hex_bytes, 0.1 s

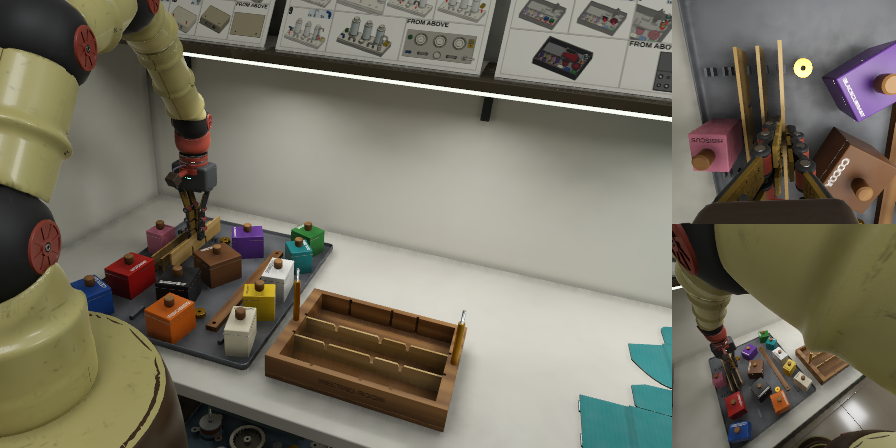R -299 616 1146, -1 100 0, 95 1 -32, 3. Base. Camera 1545, 3 45 89, 100 -6 0

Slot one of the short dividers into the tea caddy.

7FB8027E6800800800FFF800800800
